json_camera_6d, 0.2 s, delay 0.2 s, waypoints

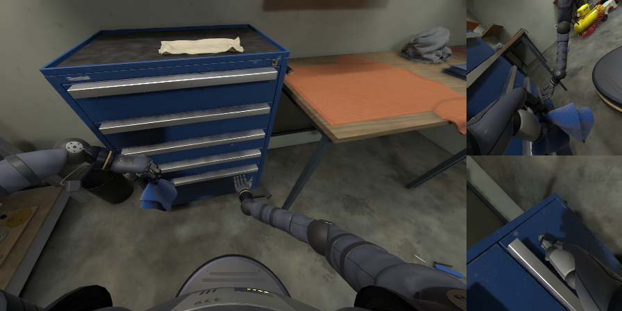R 45 90 859, -25 -89 39, 9 38 92, 0, tips 64 96 80, 23 81 105, 4 85 111, -13 78 106, -30 79 108. L -293 94 558, 15 63 77, -96 26 -3, 8, tips 16 -36 124, 22 -59 126, 4 -59 125, -13 -52 122, -28 -53 109. Base. Head 0 49. Camera 1118, 0 -66 -75
{"right": {"position": [0.045, 0.090, 0.859], "rotation": [0.965, -0.262, 0.012, 0.092, 0.383, 0.919], "gripper": 0.000, "thumb": [0.064, 0.096, 0.080], "index": [0.023, 0.081, 0.105], "middle": [0.004, 0.085, 0.111], "ring": [-0.013, 0.078, 0.106], "little": [-0.030, 0.079, 0.108]}, "left": {"position": [-0.293, 0.094, 0.558], "rotation": [0.218, 0.734, -0.643, -0.965, 0.263, -0.028], "gripper": 0.008, "thumb": [0.016, -0.036, 0.124], "index": [0.022, -0.059, 0.126], "middle": [0.004, -0.059, 0.125], "ring": [-0.013, -0.052, 0.122], "little": [-0.028, -0.053, 0.109]}, "base": [0.000, 0.000, 0.000], "head": [0.001, 0.849]}

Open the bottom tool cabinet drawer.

{"right": {"position": [0.045, 0.087, 0.862], "rotation": [0.960, -0.280, -0.010, 0.119, 0.375, 0.919], "gripper": 0.000, "thumb": [0.065, 0.096, 0.080], "index": [0.023, 0.081, 0.105], "middle": [0.004, 0.085, 0.111], "ring": [-0.013, 0.078, 0.106], "little": [-0.030, 0.080, 0.108]}, "left": {"position": [-0.293, 0.094, 0.557], "rotation": [0.224, 0.733, -0.642, -0.963, 0.266, -0.032], "gripper": 0.000, "thumb": [0.017, -0.057, 0.116], "index": [0.020, -0.046, 0.121], "middle": [0.005, -0.053, 0.123], "ring": [-0.013, -0.052, 0.122], "little": [-0.028, -0.054, 0.109]}, "base": [0.000, 0.000, 0.000], "head": [0.001, 0.848]}
